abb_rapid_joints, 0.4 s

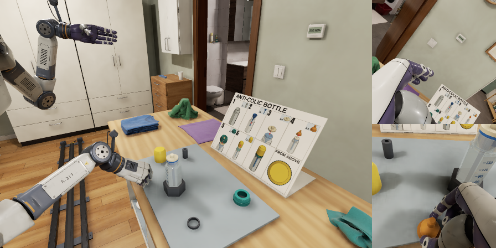R joints -2 13 -38 104 -22 -61 86, 465 -53 31, 23 38 -90, 86 -51 0, 16, tips 15 23 125, 15 65 126, 7 43 74, -10 40 66, -21 39 59. L joints 11 39 33 144 65 -76 90, 447 274 544, 53 -82 -22, -84 -54 0, 96, tips 15 12 123, 21 -106 124, 4 -106 125, -13 -107 122, -28 -104 102. Torso joints 849. Base. Camera 341 -683 525, 41 82 -40, 89 -46 -3
T_ROB_R: MoveAbsJ [-1.8,12.8,-38.1,103.6,-21.7,-61.0,86.0], vmax, fine, tool0;
T_ROB_R: g_MoveTo 16.0;
T_ROB_R: Set_thumb [15.2,23.3,124.7];
T_ROB_R: Set_index [15.3,65.4,126.1];
T_ROB_R: Set_middle [6.6,43.3,73.9];
T_ROB_R: Set_ring [-9.5,39.9,65.6];
T_ROB_R: Set_little [-20.9,39.0,59.3];
T_ROB_L: MoveAbsJ [11.1,39.4,33.1,143.7,64.5,-76.4,90.3], vmax, fine, tool0;
T_ROB_L: g_MoveTo 96.0;
T_ROB_L: Set_thumb [15.0,12.0,123.1];
T_ROB_L: Set_index [21.1,-105.7,124.2];
T_ROB_L: Set_middle [4.0,-106.2,125.3];
T_ROB_L: Set_ring [-12.6,-106.9,121.5];
T_ROB_L: Set_little [-28.2,-104.4,102.2];
Set_torso [849.4];
Set_base [0.0,0.0,0.0];

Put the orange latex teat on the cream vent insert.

T_ROB_R: MoveAbsJ [0.1,13.6,-36.8,112.3,-17.6,-69.8,81.3], vmax, fine, tool0;
T_ROB_R: g_MoveTo 0.2;
T_ROB_R: Set_thumb [16.0,39.5,120.3];
T_ROB_R: Set_index [17.2,49.9,121.2];
T_ROB_R: Set_middle [6.7,43.4,69.8];
T_ROB_R: Set_ring [-9.5,39.9,61.4];
T_ROB_R: Set_little [-20.9,39.0,56.2];
T_ROB_L: MoveAbsJ [10.9,39.3,33.0,143.7,64.4,-76.3,90.2], vmax, fine, tool0;
Set_base [0.0,-0.2,0.0];
